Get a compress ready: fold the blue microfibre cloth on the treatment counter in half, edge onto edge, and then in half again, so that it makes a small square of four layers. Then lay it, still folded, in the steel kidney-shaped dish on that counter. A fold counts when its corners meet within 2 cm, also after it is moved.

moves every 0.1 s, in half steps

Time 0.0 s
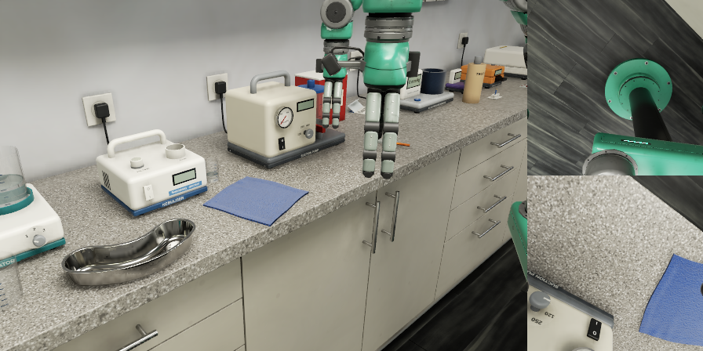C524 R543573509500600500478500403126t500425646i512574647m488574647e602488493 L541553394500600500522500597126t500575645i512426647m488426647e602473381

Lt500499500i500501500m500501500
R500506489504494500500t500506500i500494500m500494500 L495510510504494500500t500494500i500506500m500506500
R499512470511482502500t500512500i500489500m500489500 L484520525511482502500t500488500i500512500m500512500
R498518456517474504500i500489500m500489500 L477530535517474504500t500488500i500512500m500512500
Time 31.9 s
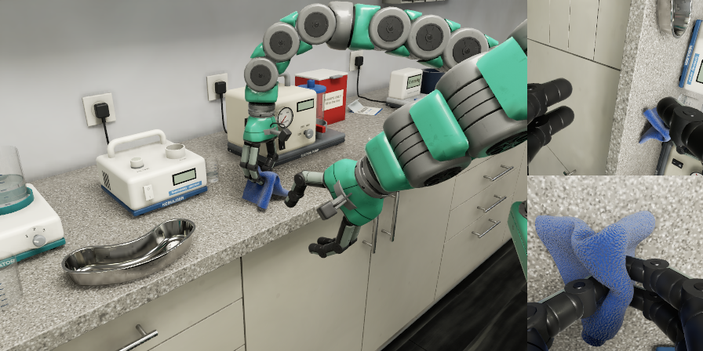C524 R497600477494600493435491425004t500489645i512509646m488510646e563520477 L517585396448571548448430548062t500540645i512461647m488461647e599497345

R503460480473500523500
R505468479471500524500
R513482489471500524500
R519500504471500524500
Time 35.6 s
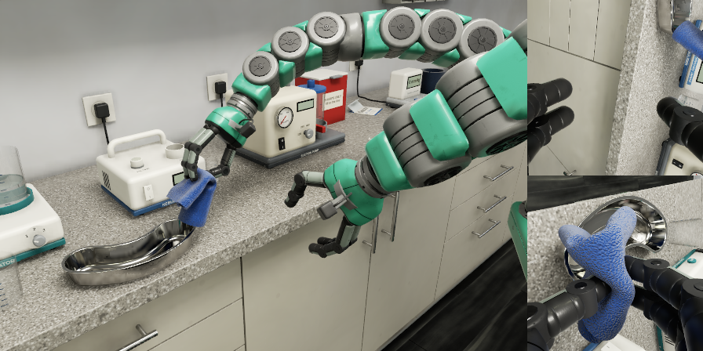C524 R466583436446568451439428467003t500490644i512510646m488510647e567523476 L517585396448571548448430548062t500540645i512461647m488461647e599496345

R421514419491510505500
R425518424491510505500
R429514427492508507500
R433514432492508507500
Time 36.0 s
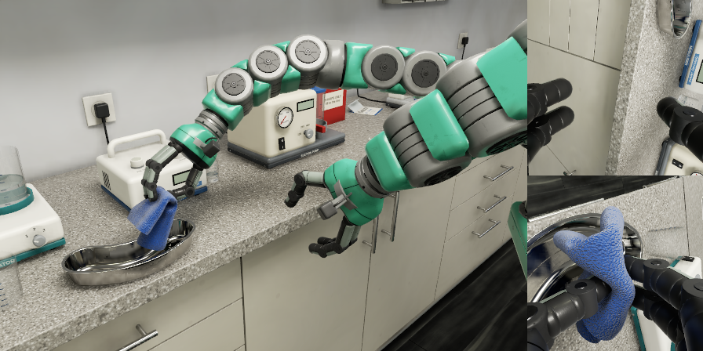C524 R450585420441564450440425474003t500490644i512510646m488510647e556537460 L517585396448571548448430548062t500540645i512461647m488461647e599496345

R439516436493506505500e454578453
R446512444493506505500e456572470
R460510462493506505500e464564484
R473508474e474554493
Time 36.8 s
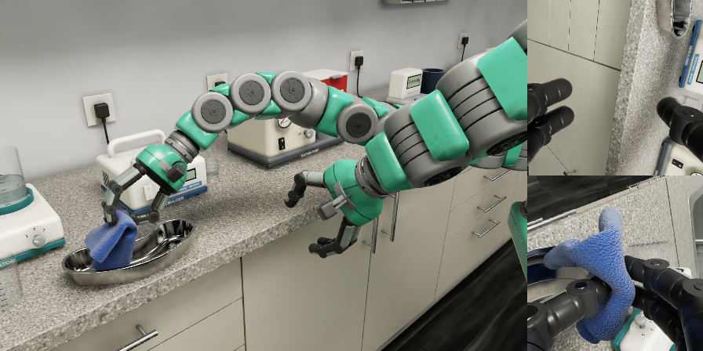C524 R438588406437559450441421480003t500491644i512510646m488511647e543560454 L517585396448571548448430548062t500540645i512461647m488461647e599497345

hold
R499502503 L500500500
hold
hold
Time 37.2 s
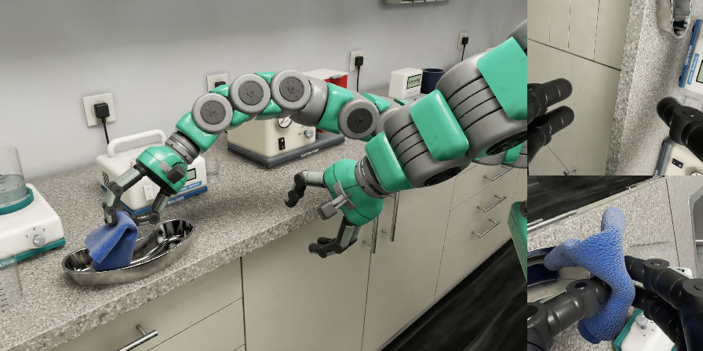C524 R438588406437559450441421481003t500491644i512510646m488511647e543558454 L517585396448571548448430548062t500540645i512461647m488461647e599497345

L500500500
hold
hold
hold
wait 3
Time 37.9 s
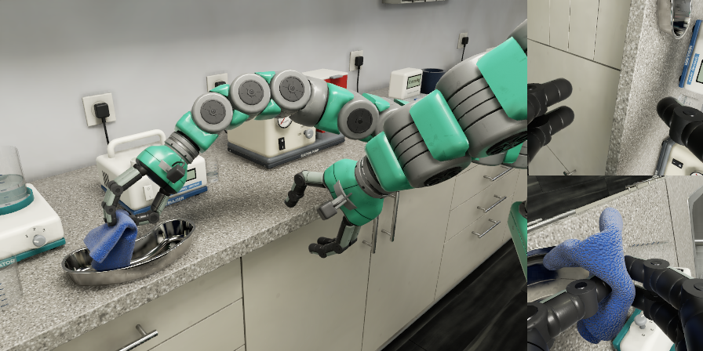C524 R438588406437559450442421481003t500491644i512510646m488511647e543558454 L517585396448571548448430548062t500540645i512461647m488461647e599497345

R498486494495500504500
R499476492493502509500
R499470492494504511500
R501480487494504511500e519464504
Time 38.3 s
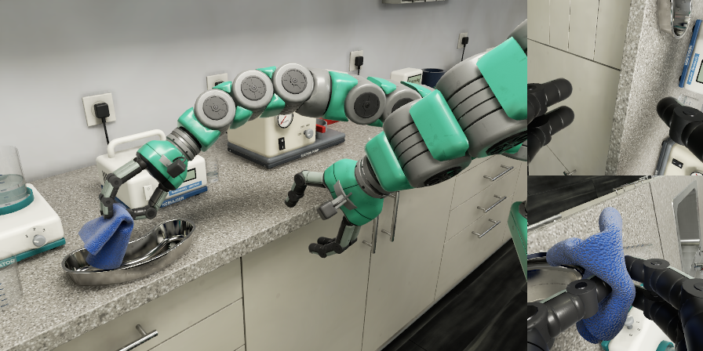C524 R438584405433553448446417485003t500491644i512510646m488511647e546551455 L517585396448571548448430548062t500540645i512461647m488461647e599497345

R494490474492504514500e509490496
R491500471492504512500e506504487
R492504475495502508500
hold
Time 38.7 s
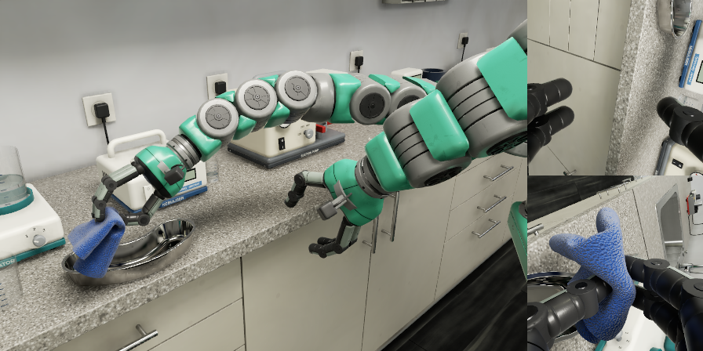C524 R436583400428546448452413489002t500491644i512510647m488511647e547550453 L517585396448571548448430548062t500540645i512461647m488461647e599497345

R498498501
hold
R500500500
hold
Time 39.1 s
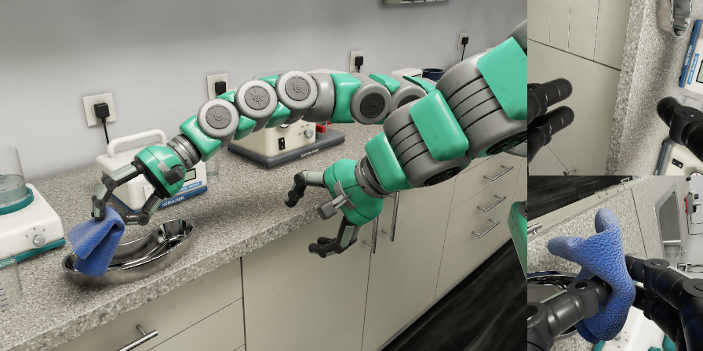C524 R436583400428546448452413489002t500491644i512510647m488511647e548550453 L517585396448571548448430548062t500540645i512461647m488461647e599497345

hold
hold
hold
hold
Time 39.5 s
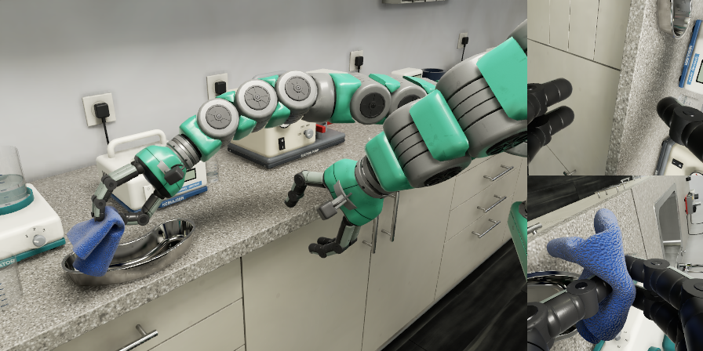C524 R436583400428546448452413489002t500491644i512510647m488511647e548550453 L517585396448571548448430548062t500540645i512461647m488461647e599497345

hold
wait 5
R507518506501498497500
R516534513503498492500
R522542519506498489500
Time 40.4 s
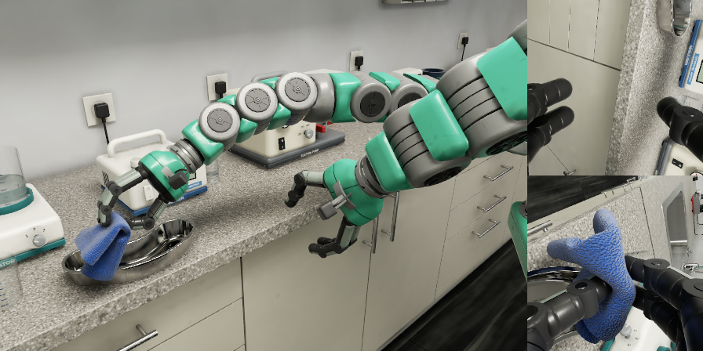C524 R438587402430549448449415487002t500491644i512510647m488511647e548549454 L517585396448571548448430548062t500540645i512461647m488461647e599497345

R527538520509496486500
R526534522511496483500
R526532522510496481500
R524534523510496481500
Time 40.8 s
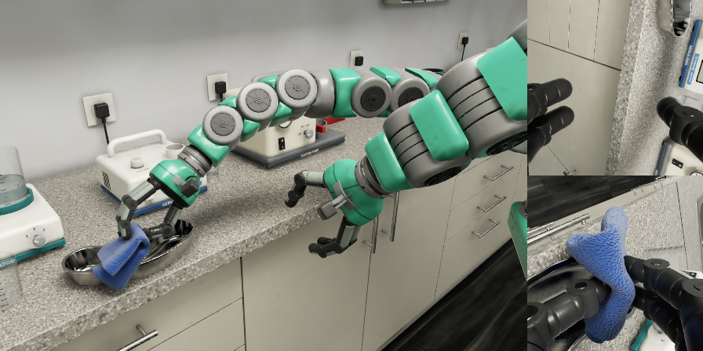C524 R444595406438560450440422480003t500491644i512510646m488511647e549548456 L517585396448571548448430548062t500540645i512461647m488461647e599497345

R520532524512496480500
R517532521512496482500
R513530516509498484500
R511530513507498484500
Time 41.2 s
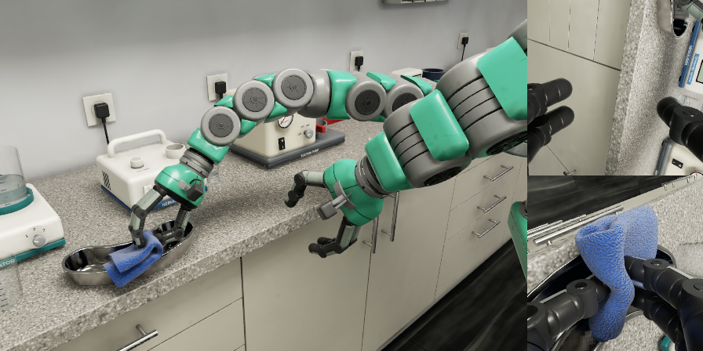C524 R447602410447570453432431474003t500490644i512510646m488510647e547550457 L517585396448571548448430548062t500540645i512461647m488461647e599497345

R507526512508496486500
R505518509507498491500
hold
R500502500
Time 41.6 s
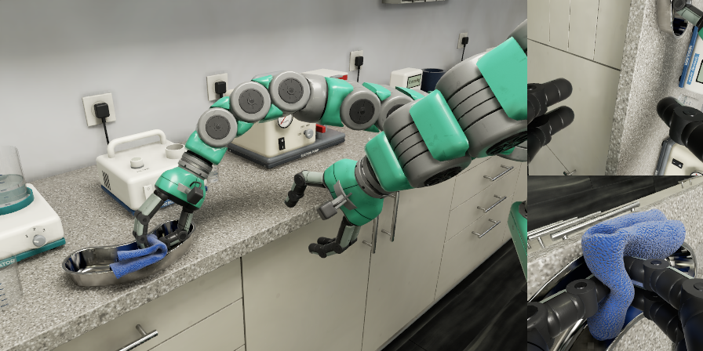C524 R449604412451575455429436471003t500490644i512510646m488510647e545554457 L517585396448571548448430548062t500540645i512461647m488461647e599497345

hold
hold
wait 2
R501500502t500516491i500486493m500486493
R501498504t500498498i500503498m500503498
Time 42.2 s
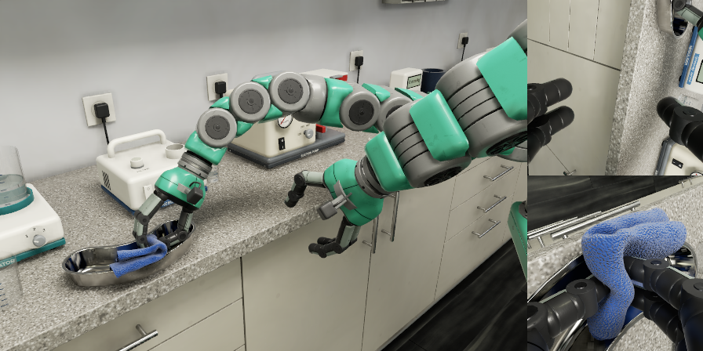C524 R448604412451575455429436471003t500490644i512510646m488510646e544555457 L517585396448571548448430548062t500540645i512461647m488461647e599497345

R502496506t500478502i500521501m500521501
R502496506t500474502i500528501m500524501
R502494506t500470501i500528500m500528500
R502494506i500516499m500516499
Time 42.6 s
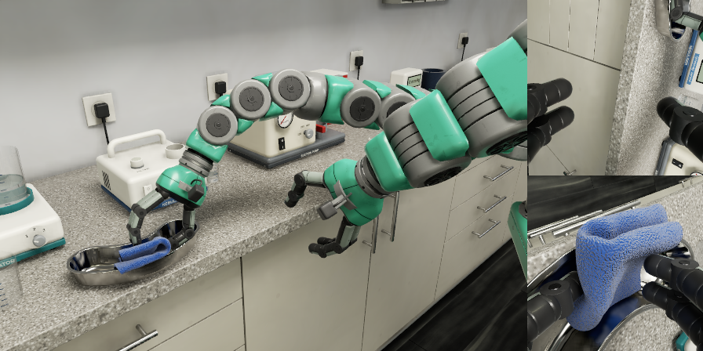C524 R449604413451575455429436470049t500467646i512533647m488532647e545553458 L517585396448571548448430548062t500540645i512461647m488461647e599497345

R502494506t500486499i500506500m500507500
R502494506m500501500
R502494506
R502494506t500501500
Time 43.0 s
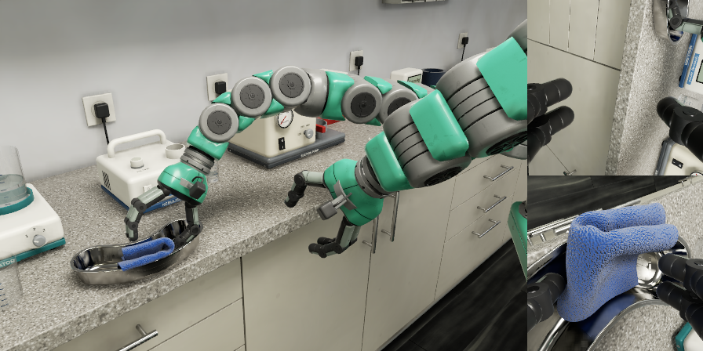C524 R449603414451575455429436471069t500453645i512540647m488539647e546551459 L517585396448571548448430548062t500540645i512461647m488461647e599497345

R502494506t500505501
R504494505t500506501
R504496505
R502496506t500503500
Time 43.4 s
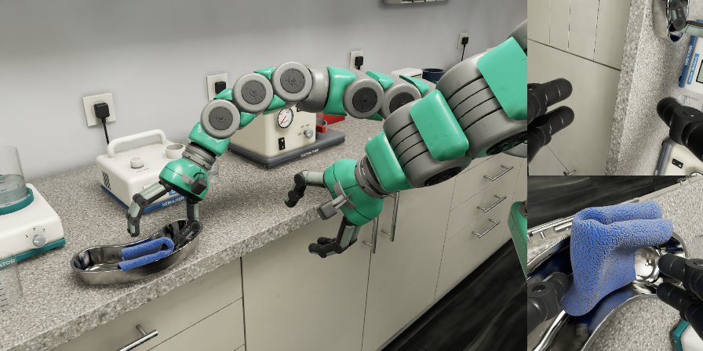C524 R450601415451575455429436471064t500458646i512539647m488539647e546549460 L517585396448571548448430548062t500540645i512461647m488461647e599497345

R502498506
R502498506
R504498505
R502498506
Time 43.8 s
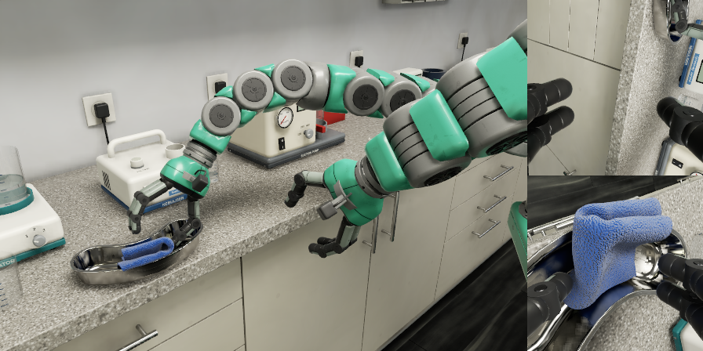C524 R450601417451575455429436471063t500460646i512539647m488539647e547548461 L517585396448571548448430548062t500540645i512461647m488461647e599497345

R502496506
R502496506
R502496506
R502496506
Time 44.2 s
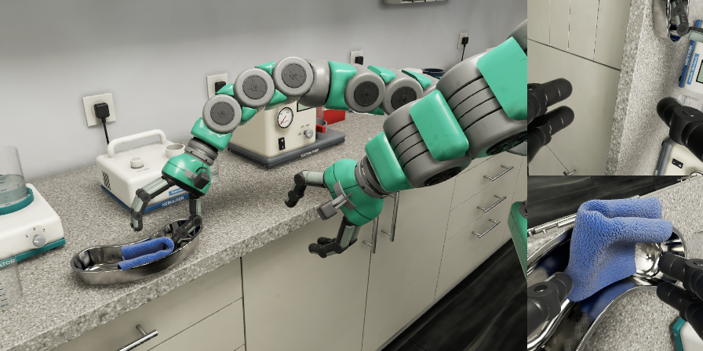C524 R451600418451575455429436471063t500460646i512539647m488539647e547547461 L517585396448571548448430548062t500540645i512461647m488461647e599497345

hold
hold
hold
hold
R503480503
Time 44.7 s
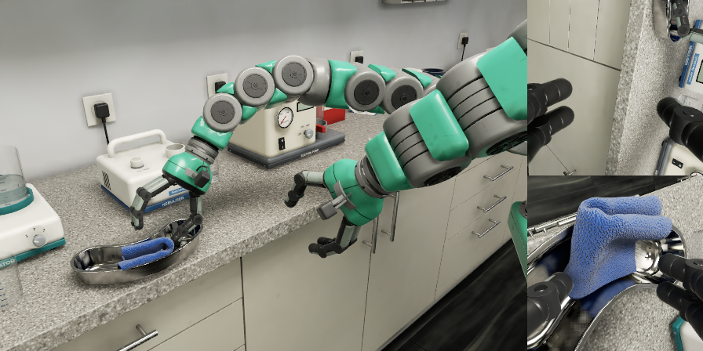C524 R451600418451575455429436471063t500460646i512539647m488539647e547546462 L517585396448571548448430548062t500540645i512461647m488461647e599497345

R508460505
R514448508
R519448510
R534448517
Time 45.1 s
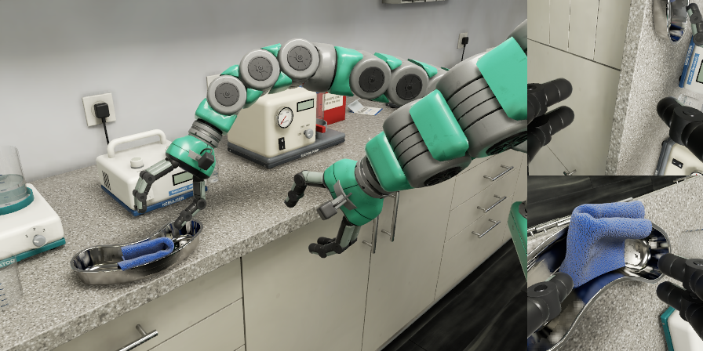C524 R454590420451575455429436471062t500460646i512539647m488539647e550539463 L517585396448571548448430548062t500540645i512461647m488461647e599497345

R551450521
R567448528
R574448529
R564450527
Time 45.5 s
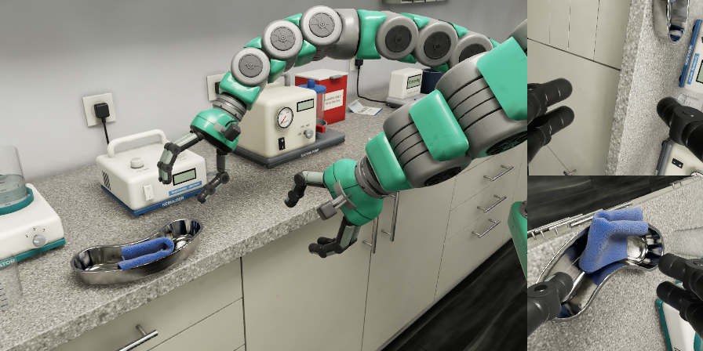C524 R466580425450574455429435471062t500460646i512539647m488539647e563520466 L517585396449571548448430548062t500540645i512461647m488461647e599497345

R550464517
R527480509 L500500500
hold
hold
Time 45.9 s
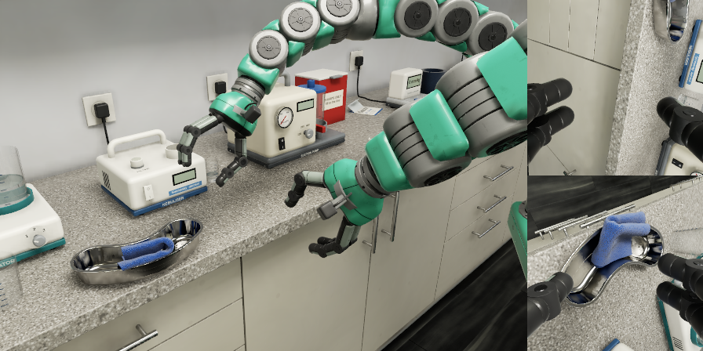C524 R473574428450574455429435471062t500460646i512539647m488539647e570513467 L517585396448571548448430548062t500540645i512461647m488461647e599496345

hold
hold
hold
L476498499497502497500t500505500i500496500m500495500
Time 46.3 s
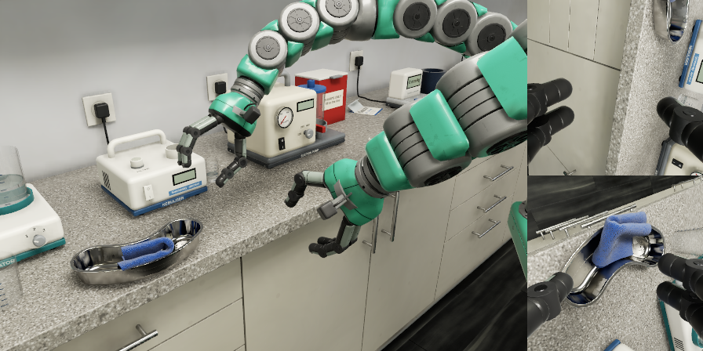C524 R473574428451575455429436471062t500460646i512539647m488539647e569513467 L517585396448571548448430548062t500540645i512461647m488461647e600496345

L447496495495504493500t500506500i500494500m500494500
L420494492492506490500
L404492490491506488500
L395490489489508489500
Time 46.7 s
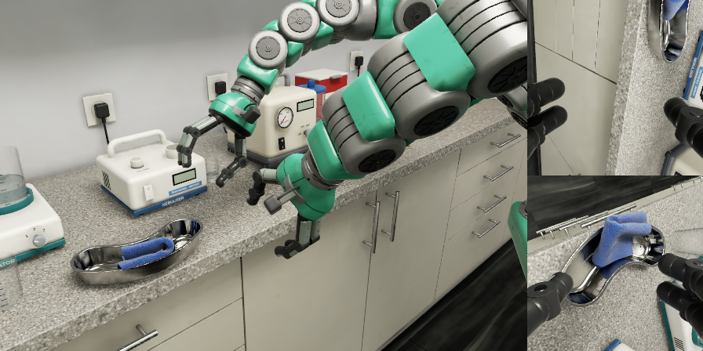C524 R473574428451575455429436471062t500460646i512539647m488539647e569513467 L499583394457578546445437555073t500546645i512455647m488456647e584494352

L393492490489508489500e395510534
L394492492489508489500
L396494491489506489500
L399500494492506490500
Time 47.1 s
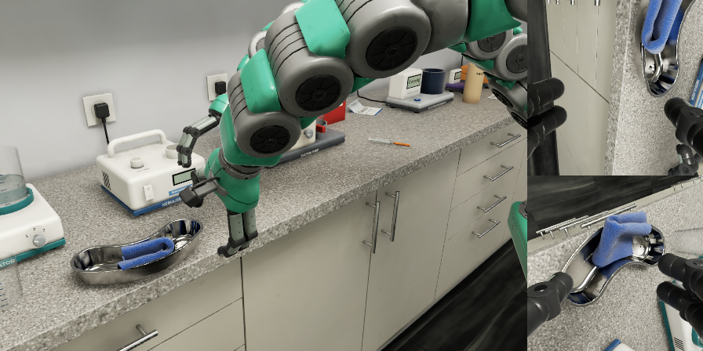C524 R473575428451575455429436471062t500460646i512539647m488539647e569513467 L478582392467585542443447563074t500546645i512455647m488455647e562497360

L403504499492506490500
L411514509489506489500
L423524517489508489500
L433530520491508488500
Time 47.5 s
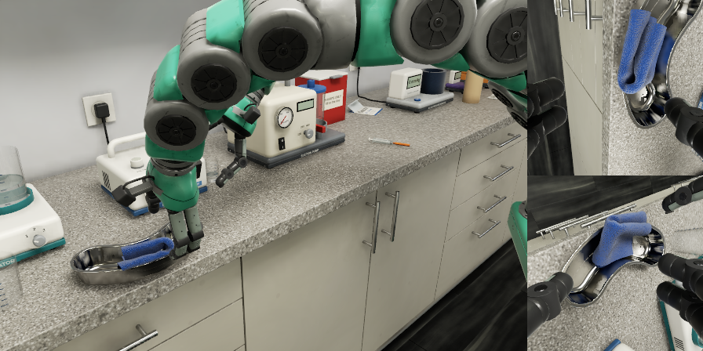C524 R473574428451575455429436471062t500460646i512539647m488539647e569513467 L461585394478590537443458570074t500546645i512455647m488455647e540508366

L442532522492506490500
L451532523493504492500
L456530524493504492500
L461530521493506492500
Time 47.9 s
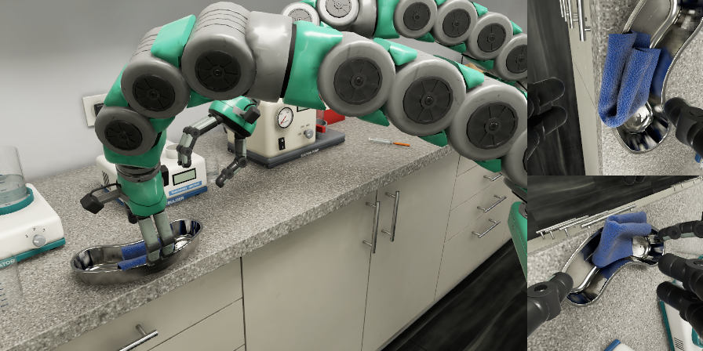C524 R473575428451575455429436471062t500460646i512539647m488539647e569513467 L450591399486594532443466575074t500546645i512455647m488455647e525522371

L469522519495506493500
L475518512496502495500
L483514506
hold
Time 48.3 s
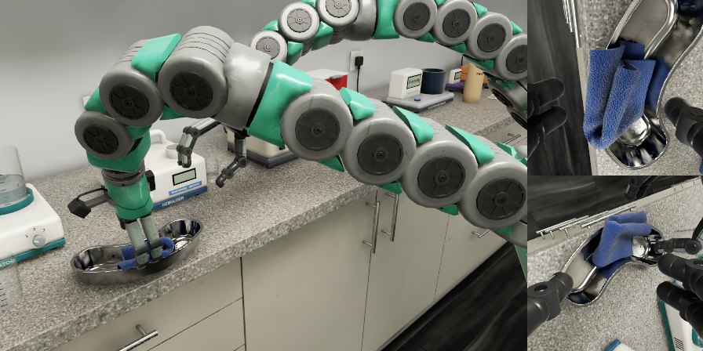C524 R473575428451575455429436471062t500460646i512539647m488539647e569513467 L446595401489595530443470576074t500546645i512455647m488455647e516536374

hold
hold
L501516502
L500534506
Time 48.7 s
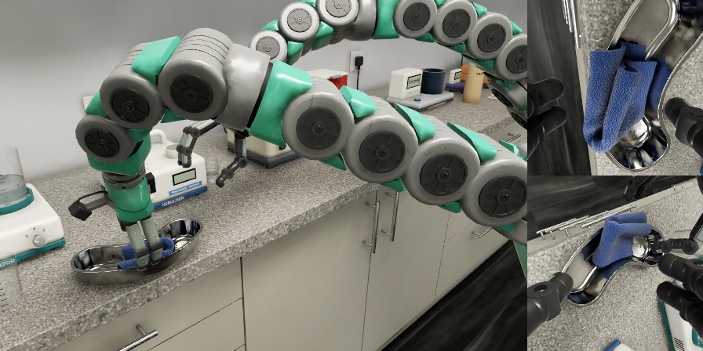C524 R473575428451575455429436471062t500460646i512539647m488539647e569513467 L446597402489595530443469576074t500546645i512455647m488455647e516535374

L502546510
L504550509502502499500
L501544508
L502540506
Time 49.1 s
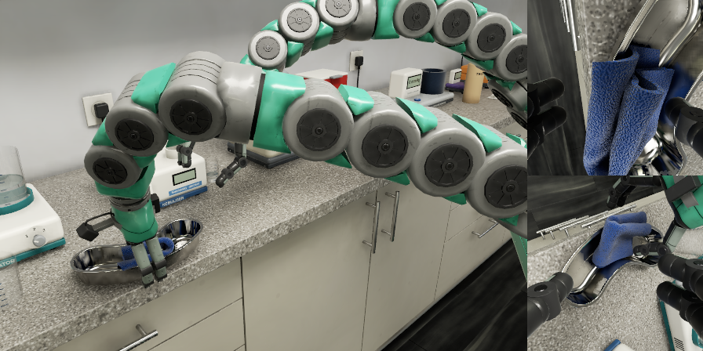C524 R473575428451575455429436471062t500460646i512539647m488539647e569513467 L447607404490595531444469577074t500546645i512455647m488455647e516536375

L500530504
L497522499
L498520494
L498516490
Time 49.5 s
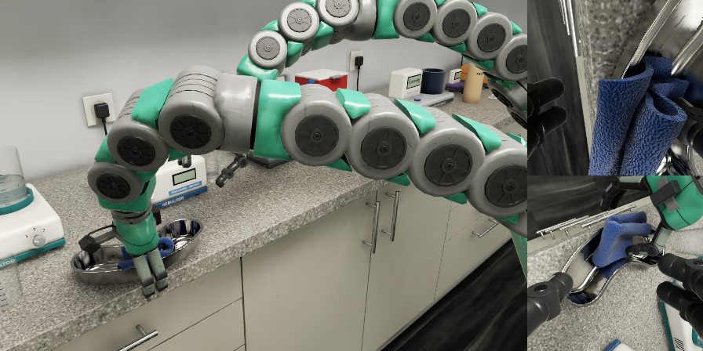C524 R473575428451575455429436471062t500460646i512539647m488539647e569513467 L446611403489595531444469577074t500546645i512455647m488455647e516538375

L498512488
L497510486
L495508487
L495506487
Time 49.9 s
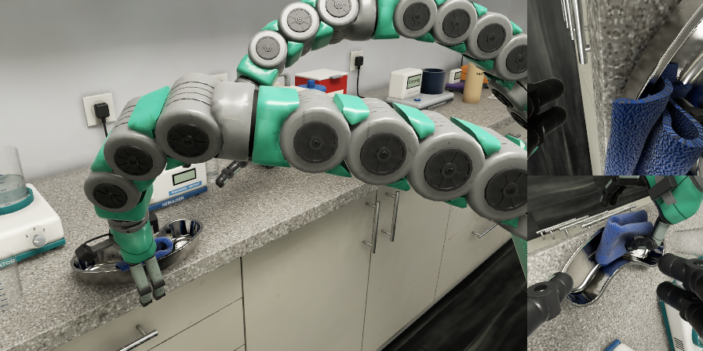C524 R473575428451575455429436471062t500460646i512539647m488539647e569513467 L445613400489595531444469577074t500546645i512455647m488455647e515539373

L496506491
L500506494
hold
L500500500
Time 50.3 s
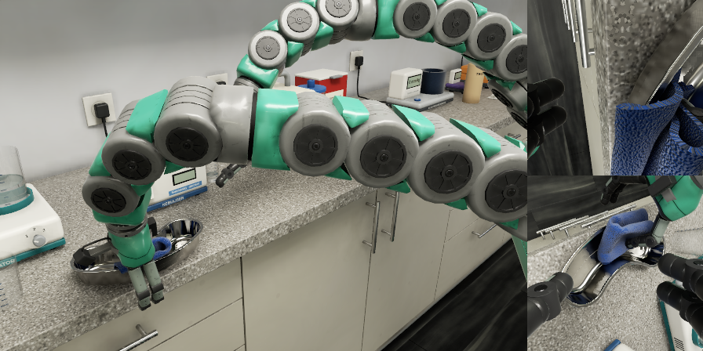C524 R473575428451575455429436471062t500460646i512539647m488539647e569513467 L445614399489594531444469576075t500547645i512455647m488455647e515540372

L499480503
L499454503
L499432503
L498422501
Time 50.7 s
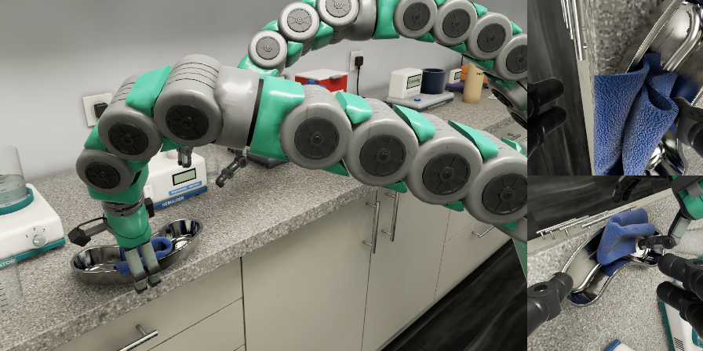C524 R473575428451575455429436471062t500460646i512539647m488539647e569513467 L445603400489595531444469576074t500546645i512455647m488455647e515538373

L503426492504500505500
L508430482511498513500
L514440475514498514500
L515452477511498513500
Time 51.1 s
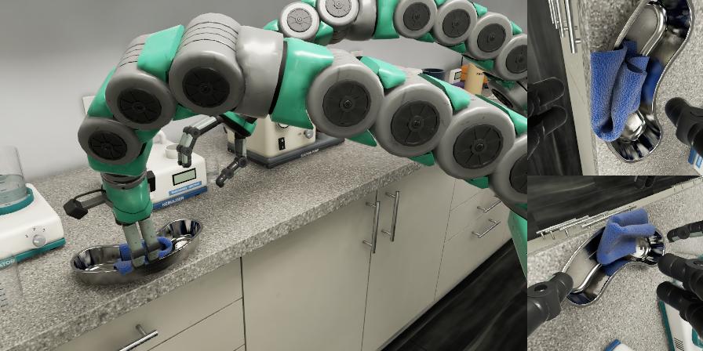C524 R473575428451575455429436471062t500460646i512539647m488539647e569513467 L446590396481591537446459573074t500546645i512455647m488455647e521527368

L508472486507500508500
hold
hold
hold
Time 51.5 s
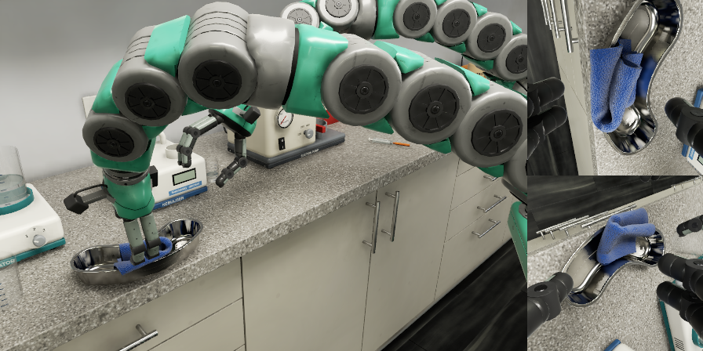C524 R473575428451575455429436471062t500460646i512539647m488539647e569513467 L447587395479590539447456572074t500546645i512455647m488455647e525523366

L494516511497508503500
L486530520496516506500
L484540525494518507500
L485540523493516505500
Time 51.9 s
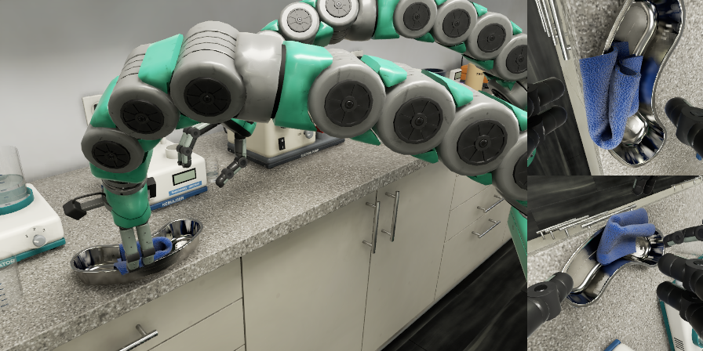C524 R473575428451575455429436471062t500460646i512539647m488539647e569513467 L445594399480590538456457579074t500546645i512455647m488455647e522527368

L489538517495510504500
L493538509
L498538505
L500534504
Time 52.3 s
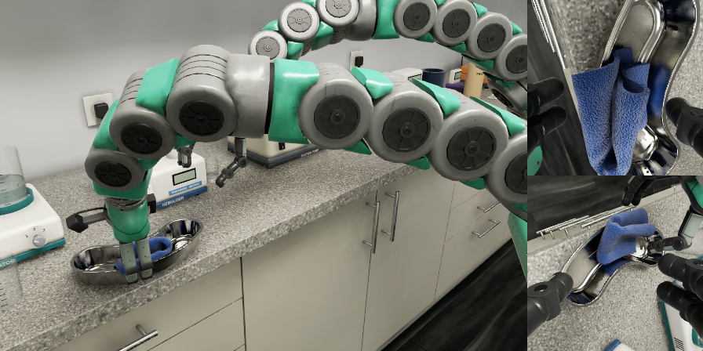C524 R473575428451575455429436471062t500460646i512539647m488539647e569513467 L443602401480591537459458581074t500546645i512455647m488455647e520531371

L501520502
L500508500
hold
hold
L499506503t500497500i500503500m500503500
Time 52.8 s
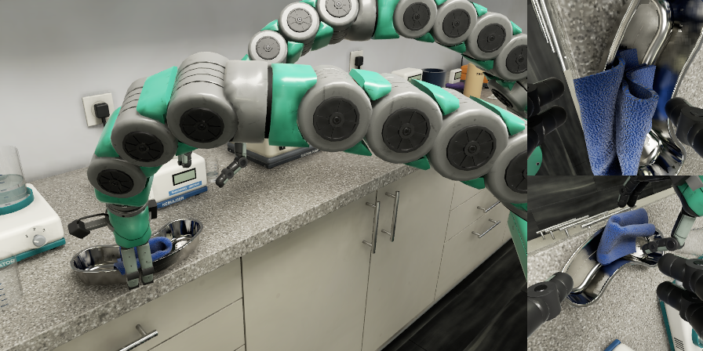C524 R473575428451575455429436471062t500460646i512539647m488539647e569513467 L443603401480591537459458581074t500546645i512455647m488455647e520532371

L500512504502502499500t500495500i500505500m500505500
L498510505t500495500
L496506506t500495500i500505500m500505500
L497502508t500495500i500505500m500505500
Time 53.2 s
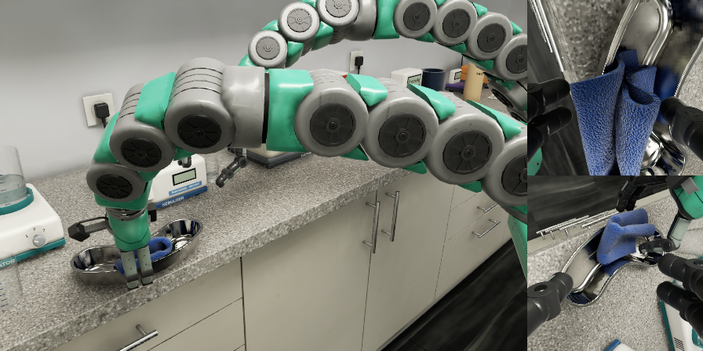C524 R473575428451575455429436471062t500460646i512539647m488539647e569513467 L443605402481590538459457581065t500541645i512460647m488460647e519533371

L498502505t500495500i500505500m500505500
L499498503t500495500i500505500m500505500
L500496500t500495500i500505500m500505500
L501494497t500495500i500505500m500505500
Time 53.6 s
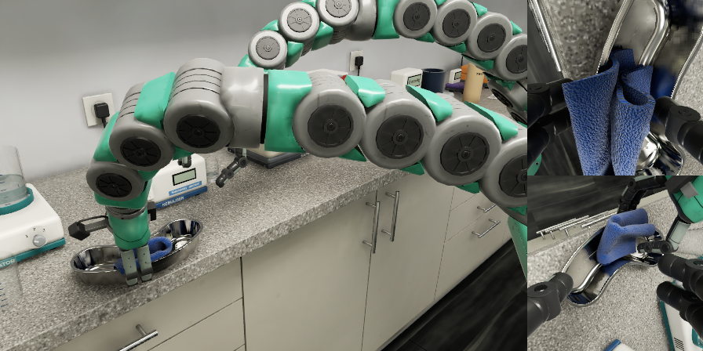C524 R473575428451575455429436471062t500460646i512539647m488539647e569513467 L443605403481590538459457581053t500536645i512465647m488466647e518534372

L502494495t500495500i500505500m500505500
L502494495t500495500i500505500m500505500
L502494495t500495500i500505500m500505500
L502494495t500495500i500505500m500505500
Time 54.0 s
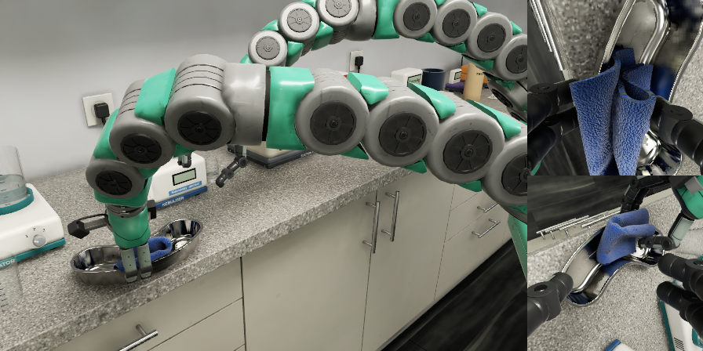C524 R473575428451575455429436471062t500460646i512539647m488539647e569513467 L443604402481590538459457581042t500530646i512471647m488471647e519533371

L502492495t500495500i500505500m500505500
L503492497t500495500i500505500m500505500
L501494497t500495500i500505500m500505500
L501494497t500495500i500505500m500505500
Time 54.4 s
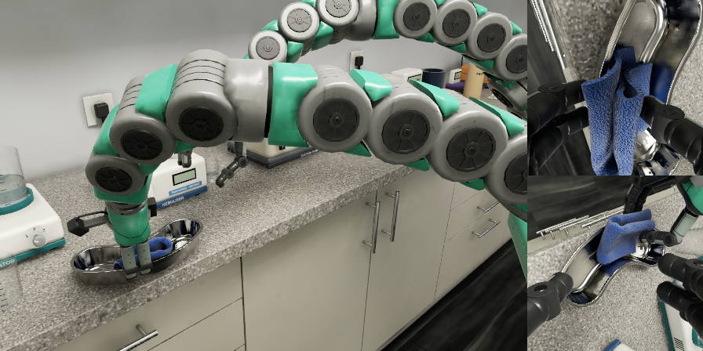C524 R473575428451575455429436471062t500460646i512539647m488539647e569513467 L443602401481590538459457581031t500524645i512476647m488477647e520532370

L501496497t500495500i500505500m500505500
L503496497t500495500i500505500m500505500
L502498495t500495500i500505500m500505500
L502498495t500495500i500505500m500506500
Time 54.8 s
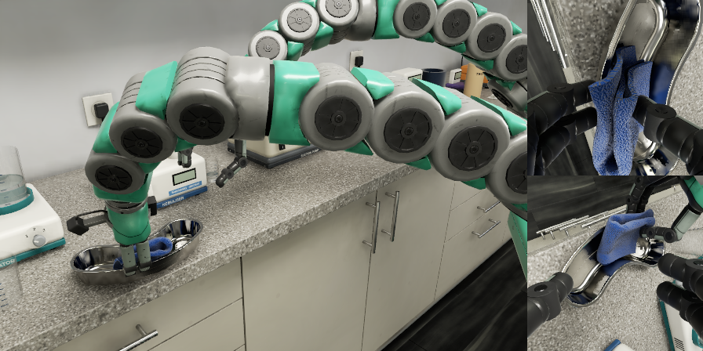C524 R473575428451575455429436471062t500460646i512539647m488539647e569513467 L444601400481590538459457581019t500518645i512482647m488482647e520531370

L502500495t500495500i500505500m500506500
L503502497t500495500i500505500m500506500
L503502497t500495500i500505500m500506500
Lt500494500i500506500m500506500
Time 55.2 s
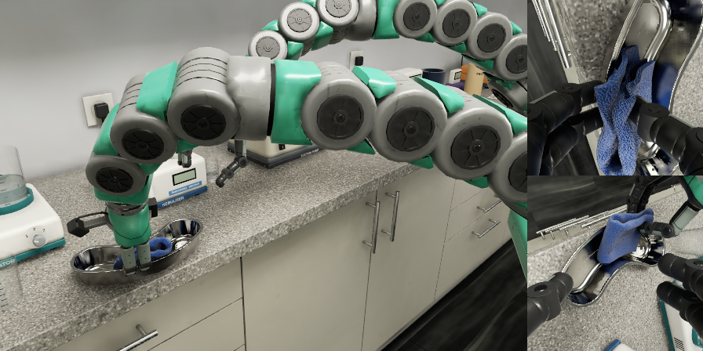C524 R473575428451575455429436471062t500460646i512539647m488539647e569513467 L444602399481590538459457581010t500514646i512486647m488488647e520531369

L499500498t500494499i500506499m500507499
Lt500498499i500507499m500508499
Li500507499m500508499
Li500507499m500508498
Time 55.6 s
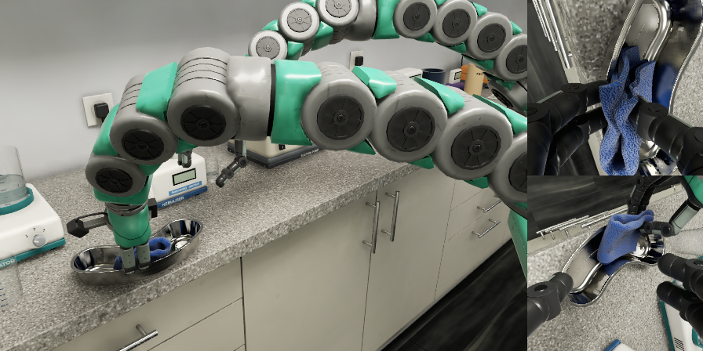C524 R473575428451575455429436471062t500460646i512539647m488539647e569513467 L444602399481590538459457581008t500515647i512489648m488490648e520531369

Li500507499m500509498
Li500508499
Lm500504498
L503492497511498506500t500492497i500505497m500506497
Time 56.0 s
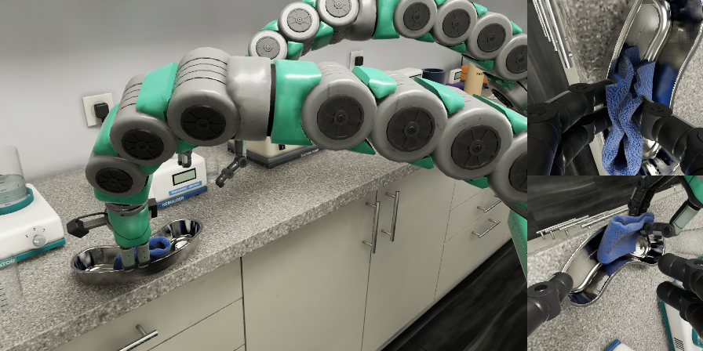C524 R473575428451575455429436471062t500460646i512539647m488539647e569513467 L444602399481590539459457580007t500518647i512493648m488493648e520531369

L504486494522498513500t500487495i500508496m500509496
L503480492529500514500t500483494i500510495m500512495
R501500502 L503484492529500514500t500483493i500511495m500512495
L503482490530500516500
